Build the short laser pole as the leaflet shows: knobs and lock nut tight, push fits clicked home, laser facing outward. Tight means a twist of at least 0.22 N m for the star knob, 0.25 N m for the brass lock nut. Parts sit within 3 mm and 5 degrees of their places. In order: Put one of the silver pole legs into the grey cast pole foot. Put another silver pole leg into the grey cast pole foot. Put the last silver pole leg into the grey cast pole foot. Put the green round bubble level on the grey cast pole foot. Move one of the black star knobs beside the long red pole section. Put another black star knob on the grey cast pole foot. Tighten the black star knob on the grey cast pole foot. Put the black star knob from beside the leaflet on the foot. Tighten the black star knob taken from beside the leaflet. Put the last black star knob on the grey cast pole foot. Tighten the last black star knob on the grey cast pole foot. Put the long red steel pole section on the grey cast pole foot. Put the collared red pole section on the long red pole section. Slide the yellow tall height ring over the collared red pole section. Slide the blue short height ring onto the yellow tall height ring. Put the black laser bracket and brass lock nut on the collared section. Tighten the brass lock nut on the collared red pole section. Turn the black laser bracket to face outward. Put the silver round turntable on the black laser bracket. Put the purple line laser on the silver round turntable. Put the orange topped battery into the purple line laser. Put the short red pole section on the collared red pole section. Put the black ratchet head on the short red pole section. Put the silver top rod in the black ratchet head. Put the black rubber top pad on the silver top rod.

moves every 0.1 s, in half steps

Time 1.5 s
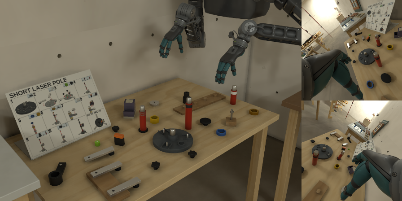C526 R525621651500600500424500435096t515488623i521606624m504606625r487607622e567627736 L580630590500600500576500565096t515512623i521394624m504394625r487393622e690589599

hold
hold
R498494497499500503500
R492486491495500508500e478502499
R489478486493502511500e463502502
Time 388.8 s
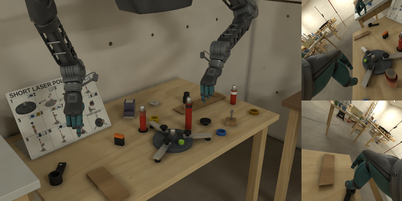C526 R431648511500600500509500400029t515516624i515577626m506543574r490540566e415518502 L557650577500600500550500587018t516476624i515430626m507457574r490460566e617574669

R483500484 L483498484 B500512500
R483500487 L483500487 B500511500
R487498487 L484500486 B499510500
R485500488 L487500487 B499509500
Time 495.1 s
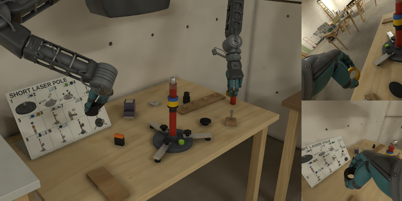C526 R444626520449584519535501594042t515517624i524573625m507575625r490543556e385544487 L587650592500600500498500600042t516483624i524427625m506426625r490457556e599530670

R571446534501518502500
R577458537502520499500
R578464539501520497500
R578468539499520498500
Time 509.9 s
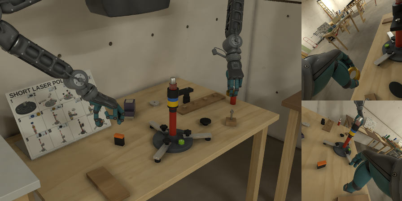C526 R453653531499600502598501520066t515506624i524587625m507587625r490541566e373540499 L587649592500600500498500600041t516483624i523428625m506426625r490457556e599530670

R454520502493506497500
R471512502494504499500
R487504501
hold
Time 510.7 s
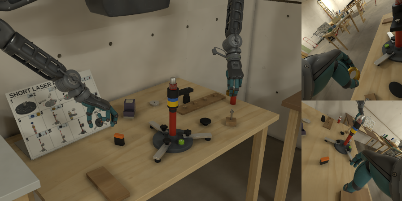C526 R447654532500600500598501518066t515506624i524587625m507587625r490541566e370538503 L587649592500600500498500600041t516483624i523428625m506426625r490457556e599530670

R500466500e500466500 L500462500e500464500
R500452500e499452498 L502450499e500452500
R500446500e501446494 L500446500e501448502
R500448500e500450496 L500448500e500448500
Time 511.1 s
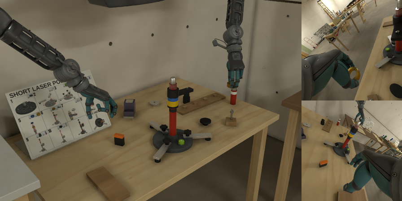C526 R447643532500600500598500518066t515506624i524587625m507587625r490541566e370528502 L587638592500600500498500600041t516483624i523428625m506426625r490457556e599520671

R500460500e500460500 L500460500e500460500
R500462500e501462502 L502462499e500462500
R502466499e499464506 L498466501e500464500
R500478500e498476508 L500476500e499476498
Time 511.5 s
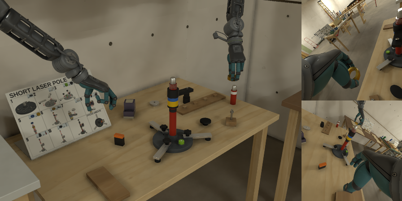C526 R448635532500600499598501518066t515506624i524587625m507587625r490541566e370519503 L587630592500600500498500600041t516483624i523428625m506426625r490457556e599511671

Re500492504
hold
hold
hold
L502498499
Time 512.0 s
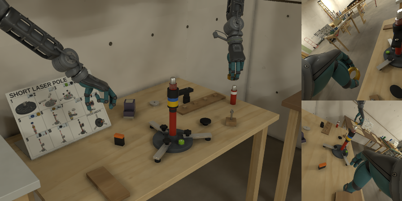C526 R447635532500600500598501518066t515506624i524587625m507587625r490541566e370518503 L587630592500600500498500600041t516483624i523428625m506426625r490457556e599510670

L493494497t500479496i500510497
L477486493500498500500
L457478484
L440474476500496500500
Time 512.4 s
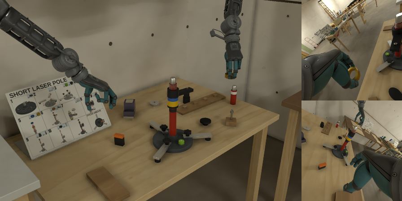C526 R447635532500600500598501518066t515506624i524587625m507587625r490541566e370518503 L583627590500600500497500600041t515483624i524428625m506426625r490457556e599510671

R500500500 L430470471500496500500
L425468471500496500500
L427468470500496500500
L427470470500496500500
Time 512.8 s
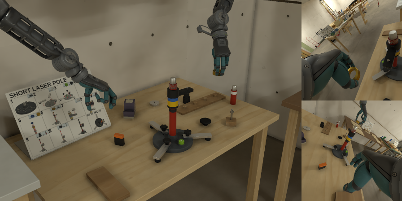C526 R447635532500600500598501518066t515506624i524587625m507587625r490541566e370518503 L567621584501600500494500600041t515483624i524428625m506426625r490457556e598514670

L424470469501496502500
L421472471500496500500
L419476473500496500500
L421482476500496500500
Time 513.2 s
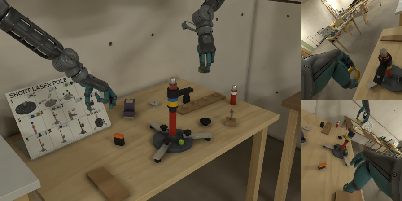C526 R447635532500600500598501518066t515506624i524587625m507587625r490541566e370518503 L550615578500600500490500600041t515483624i524428625m506426625r490457556e596525668

L421490479500494500500t502478496e477576482
L419496480498494501500
L418498478498494501500
L417502481500494500500
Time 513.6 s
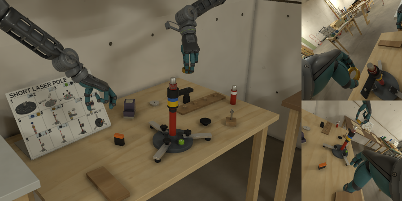C526 R448635532500600499598501518066t515506624i524587625m507587625r490541566e370518503 L532613573500600500486500599041t515483624i524428625m506426625r490457556e588543664

L427506482500494500500
L446508484500494500500
L466506491
L486504497
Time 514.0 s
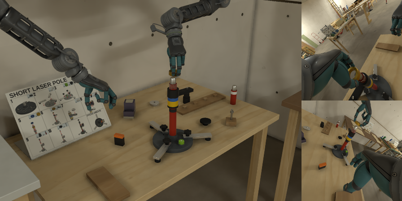C526 R447635532499600499598501518066t515506624i524587625m507587625r490541566e370518503 L520615570500600500482500598041t515483624i524428625m506426625r490457556e578556660

Lt503478496
hold
hold
hold
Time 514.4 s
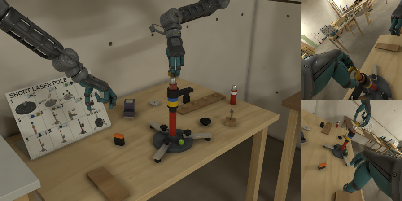C526 R447635532500600500598501518066t515506624i524587625m507587625r490541566e370518503 L520615570500600500482500598041t516483624i524428625m506426625r490457556e578556660

hold
hold
L499498498502498499500
L496498493502498496500
L493500493501500494500
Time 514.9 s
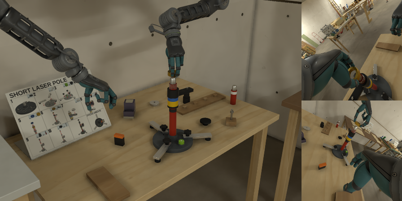C526 R447635532500600500598501518066t515506624i524587625m507587625r490541566e370518503 L519615569502600501481499598041t516483624i524428625m506426625r490457556e577557659

L495504496
L500506500
L500508500
L500508500
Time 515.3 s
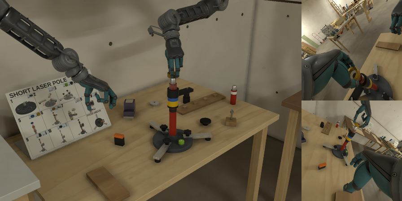C526 R448635532500600500598501518066t515506624i524587625m507587625r490541566e370518503 L519617569503600501482500598041t516483624i524428625m506426625r490457556e576558659

L500510500
L502510499
L502510499
L500510500
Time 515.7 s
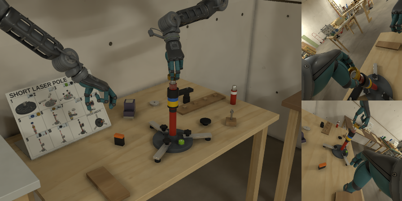C526 R447635532500600500598501518066t515506624i524587625m507587625r490541566e370518503 L519619568503600501482500598041t516483624i524428625m506426625r490457556e576559659

L500510500e504500495
L500510500
L500510500
L498510501
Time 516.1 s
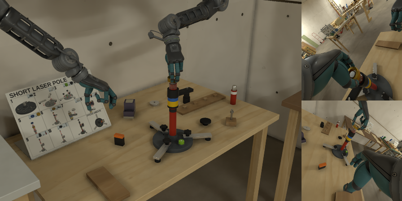C526 R447635532500600500598501518066t515506624i524587625m507587625r490541566e370518503 L519622568503600501482500598041t516483624i524428625m506426625r490457556e576559658

L500508500
L502506499
L500504500
L500502500
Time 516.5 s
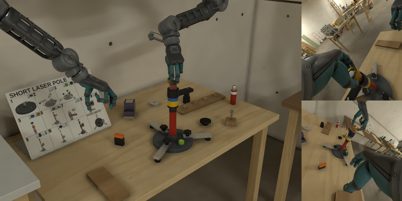C526 R447635532500600500598501518066t515506624i524587625m507587625r490541566e370518503 L519623568503600501482500598041t516483624i524428625m506426625r490457556e576559658

hold
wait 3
L499500503
L498500504
L499502503
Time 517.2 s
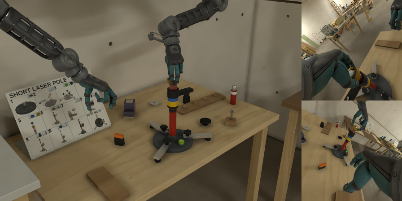C526 R447635532500600500598501518066t515506624i524587625m507587625r490541566e370518503 L519623569503600501482500598041t516483624i524428625m506426625r490457556e576559658

L500502500
L500504500
L500504500
L500504500
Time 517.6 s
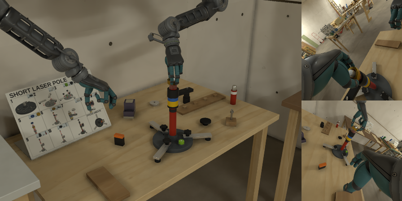C526 R447635532500600500598501518066t515506624i524587625m507587625r490541566e370518503 L519624569503600501482500598041t516483624i524428625m506426625r490457556e576559658

L500504500
L500504500
L500504500
L500504500
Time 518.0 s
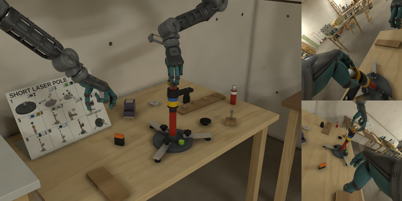C526 R447635532500600500598501518066t515506624i524587625m507587625r490541566e370518503 L519625569503600501482500598041t516483624i524428625m506426625r490457556e575559658

L500506500
L500506500
L500506500
L498506501
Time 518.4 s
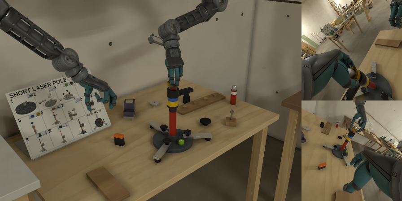C526 R447635532500600500598501518066t515506624i524587625m507587625r490541566e370518503 L519627569503600501482500598041t516483624i524428625m506426625r490457556e575559658

L498506501
L500506500
L500506500
L500506500
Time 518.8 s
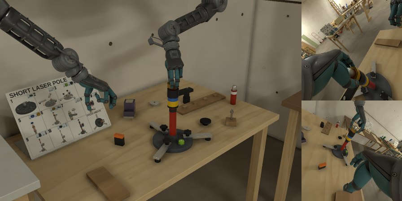C526 R447635532500600500598501518066t515506624i524587625m507587625r490541566e370518503 L519628569503600501482500598041t516483624i524428625m506426625r490457556e575560658

L500506500
L500506500
L498506501
L498508501
L500498500
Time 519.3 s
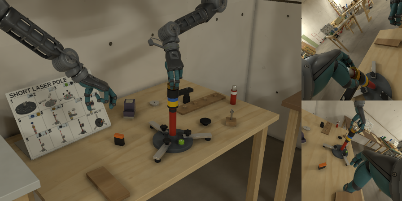C526 R448635532500600500598500518066t515506624i524587625m507587625r490541566e370518503 L519629569503600501482500598041t516483624i524428625m506426625r490457556e574560658

hold
L500500500t501479496i498510499
hold
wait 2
L499500503501516502500
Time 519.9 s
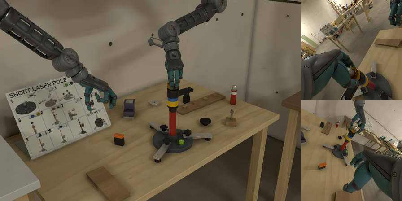C526 R447635532500600500598501518066t515506624i524587625m507587625r490541566e370518503 L519629569503600501482500598041t516483625i524428625m506426625r490457556e574560658

L499502503501532502500
L501502502501538502500
L498500501501538502500
L498502501501536502500
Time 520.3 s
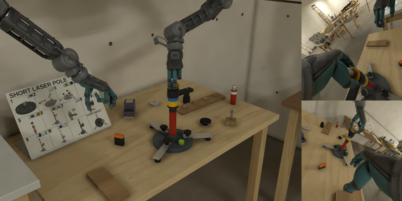C526 R448635532500600500598500518066t515506624i524587625m507587625r490541566e370518503 L519629569502600501508499600041t516483625i524428625m506426625r490457556e582556656

L500502500501536502500
L500502500501538502500
L500502500501538502500
L499502503501538502500t500479496m501510497
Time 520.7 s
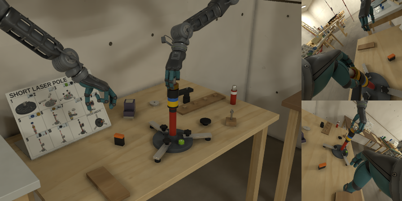C526 R448635532500600500598500518066t515506624i524587625m507587625r490541566e370518503 L519629569501600500535499594041t516483625i524428625m506426625r490457556e588552652

L499502503501538502500
L501500502501536502500e535478462
L500500500501536502500
L498502501501538502500
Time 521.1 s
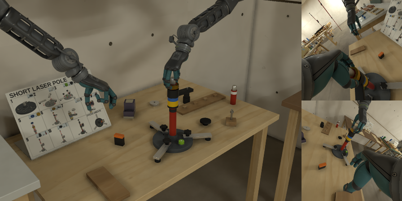C526 R448635532500600500598500518066t515506624i524587625m507587625r490541566e370518503 L519629569500600500560500580041t516483625i524428625m507426625r490457556e596547645

L498502501500538500500
L500502500500538500500
L500502500501538502500
L500502500501538502500
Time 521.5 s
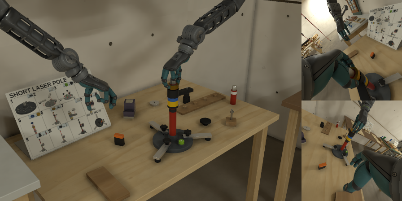C526 R448635532500600500598500518066t515506624i524587625m507587625r490541566e370518503 L519629570500600500580500560041t516484625i524428625m507426625r490457556e602542635

L498502501500536500500
L498502501500536500500
L498502501502538499500
L500502500502538499500
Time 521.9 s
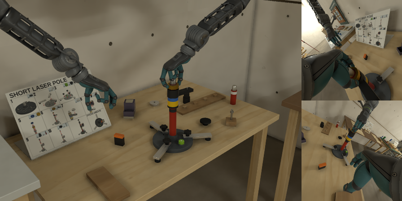C526 R448635532500600499598500518066t515506624i524587625m507587625r490541566e370518503 L519629570500600500594500535041t516484625i524428625m507426625r490457556e606537622

L498502501500538500500
L498502501501538502500
L500502500503538501500
L498502501500538500500e495498461
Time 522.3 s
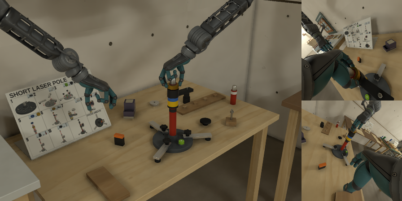C526 R448635532500600499598500518066t515506624i524587625m507587625r490541566e370518503 L519629570500600501600500508041t516484625i524428625m507426625r490457556e607532608

L498502501500538500500e492504472
L498502501500538500500
L497502499500538500500
L498502501500538500500
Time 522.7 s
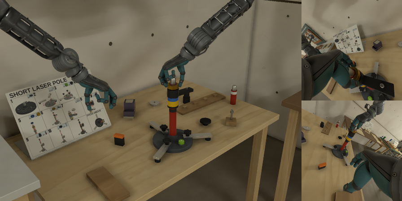C526 R448635532500600500598501518066t515506624i524587625m507587625r490541566e370518503 L519629570500600500598500479041t516484625i524428625m507426625r490457556e605532601

L498502501500538500500
L498502501502538499500
L498502501502538499500
L498502501500538500500
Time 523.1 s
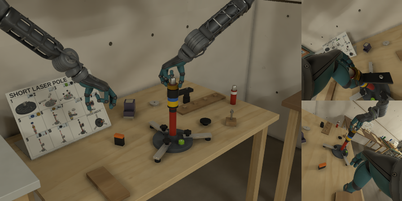C526 R448635532500600499598501518066t515506624i524587625m507587625r490541566e370518503 L519629570500600500588500453041t516484625i524428625m507426625r490457556e603532594

L498502501500538500500
L498502501500538500500e480500461
L497502499500538500500e479498459
L497500499500538500500
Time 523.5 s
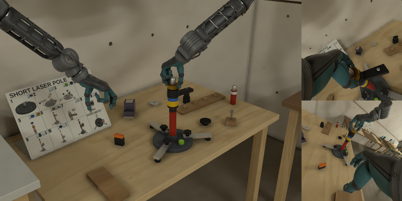C526 R448635532500600499598501518066t515506624i524587625m507587625r490541566e370518503 L520629570500600500571500430041t516484625i524428626m507426625r490457556e599532586

L498500501500538500500
L498502501500538500500
L498502501500536500500
L498500501502522499500
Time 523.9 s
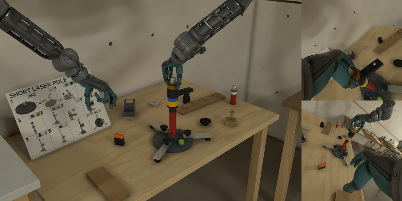C526 R448635532500600499598501518066t515506624i524587625m507587625r490541566e370518503 L520629570500600500549500413041t516484625i524428626m507426625r490457556e595532579

L498500501502508499500
hold
hold
L497502502t500489499i499505499m500505499
Lt500499500i500501500m500501500
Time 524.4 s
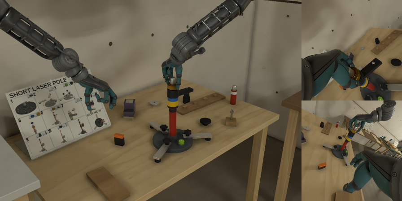C526 R448635532500600500598500518066t515506624i524587625m507587625r490541566e370518503 L520629570500600501546500411042t516485625i524428626m507426625r490457556e594532578

Lt500502500i500498500m500498500
Lt500503500i500495500m500495500
Lt499508500i500486500m500489500r500501502
Lt499510499i500487500m500489500r500501505
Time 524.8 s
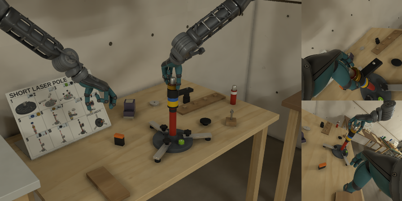C526 R447635532500600500598501518066t515506624i524587625m507587625r490541566e370518503 L519630570500600501546500411058t516491625i524418626m507418625r490458557e594532578

Lt499506499r500501505
Lt499500500i500498500m499497500r500501506
L500500500500490500500r500501505
L499500498500470500500r500501504
